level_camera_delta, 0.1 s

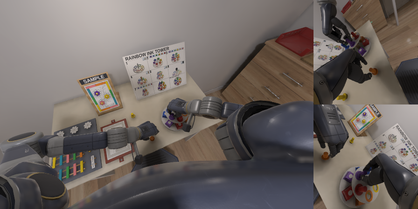R 87 531 242, -3 100 4, -79 -5 61, 4, tips 15 32 124, 16 58 126, 7 45 63, -10 43 56, -22 41 51. L -28 588 138, 5 100 3, -85 6 -53, 18, tips 15 -24 125, 15 -70 125, 6 -43 74, -10 -40 66, -21 -39 60. Base. Head -15 60. Camera 660, 0 87 50, 100 0 0

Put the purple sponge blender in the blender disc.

R500503500500500500496t501502499i500496499m500500500r500500500l500500500 L500516499500500500493t500494500i500504500m500500500r500500500l501500499 B500500500 E500500
